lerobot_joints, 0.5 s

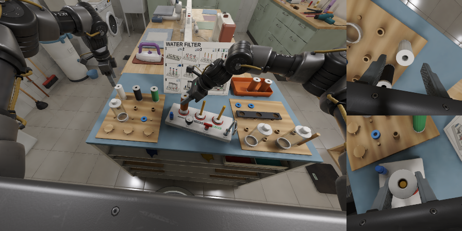R joints 92 24 -96 97 -50 5 -94, 557 -12 1018, 9 56 -82, 99 -17 0, 40. L joints 110 25 -134 59 -68 33 -126, 654 377 1033, 0 0 -100, 94 35 0, 66. Torso joints 776. Camera 124 6 1463, 59 5 -80, 9 -100 0
{"right_j1.pos": 92.4, "right_j2.pos": 23.6, "right_j3.pos": -95.9, "right_j4.pos": 97.5, "right_j5.pos": -50.2, "right_j6.pos": 5.2, "right_j7.pos": -94.3, "right_grip.pos": 37, "left_j1.pos": 110.0, "left_j2.pos": 24.7, "left_j3.pos": -134.2, "left_j4.pos": 58.7, "left_j5.pos": -68.0, "left_j6.pos": 33.4, "left_j7.pos": -126.2, "left_grip.pos": 60, "t1.pos": 775.6}

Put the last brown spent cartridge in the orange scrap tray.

{"right_j1.pos": 96.3, "right_j2.pos": 23.8, "right_j3.pos": -93.8, "right_j4.pos": 98.3, "right_j5.pos": -53.0, "right_j6.pos": 8.1, "right_j7.pos": -91.5, "right_grip.pos": 1, "left_j1.pos": 110.0, "left_j2.pos": 24.8, "left_j3.pos": -134.2, "left_j4.pos": 58.8, "left_j5.pos": -68.0, "left_j6.pos": 33.3, "left_j7.pos": -126.2, "left_grip.pos": 60, "t1.pos": 775.7}
